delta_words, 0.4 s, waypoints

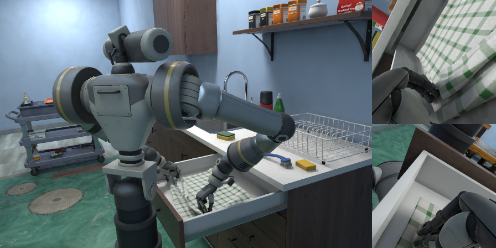R 45 622 973, 4 98 -17, -97 0 -23, 0, tips 12 30 105, 20 39 104, 5 38 105, -8 36 47, -18 35 43. L -110 639 1339, 1 96 27, -92 11 -38, 40, tips 13 -13 104, 20 -65 105, 5 -65 105, -9 -34 56, -18 -33 50. Camera 1425, -1 25 97, 100 6 0

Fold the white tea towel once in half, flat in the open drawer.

R right 0t503528488i495489495m498489493r500500500l500500500 L right 9 up 7 away 4 tipaway 0 open 1t500501500i500500500m500500500r501500500l500500500
